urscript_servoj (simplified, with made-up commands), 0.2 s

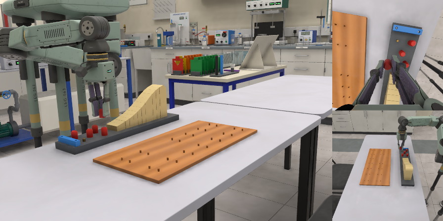R joints 106 105 -76 120 -70 94 99, 515 -269 862, 1 1 -100, -99 -14 -1, 18. Torso joints 550. Base. Camera 1323 -924 1081, -63 75 -22, 77 64 -4
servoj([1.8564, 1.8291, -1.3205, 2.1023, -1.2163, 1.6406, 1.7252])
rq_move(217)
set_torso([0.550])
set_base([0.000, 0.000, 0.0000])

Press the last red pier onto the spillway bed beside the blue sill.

servoj([1.9275, 1.8049, -1.3787, 2.0618, -1.2762, 1.6250, 1.7179])
rq_move(240)
